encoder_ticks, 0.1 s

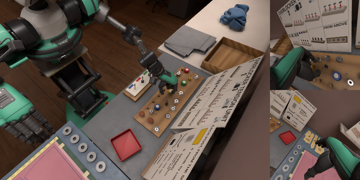R joints 88 75 -47 123 -101 93 -137, 452 -281 1121, 0 0 -100, 100 0 0, 96, tips 15 -12 123, 21 106 124, 4 106 125, -13 107 122, -28 104 102. L joints 58 27 -44 90 17 -96 73, 624 184 895, 6 -9 -99, -78 -62 1, 14, tips 15 -26 124, 15 -68 126, 6 -43 74, -10 -40 66, -21 -39 60. Torso joints 230. Base. Camera 793 -237 1525, -39 43 -81, 76 65 -3
3053,2905,1511,3447,903,3109,490,96,15,-12,123,21,106,124,4,106,125,-13,107,122,-28,104,102,2707,2357,1552,3076,2244,954,2882,14,15,-26,124,15,-68,126,6,-43,74,-10,-40,66,-21,-39,60,230,0,0,2048

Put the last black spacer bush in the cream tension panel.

3054,2905,1511,3446,904,3109,490,96,15,-12,123,21,106,124,4,106,125,-13,107,122,-28,104,102,2713,2344,1545,3049,2226,966,2895,14,15,-26,124,15,-67,126,6,-43,74,-10,-40,66,-21,-39,60,229,0,0,2048
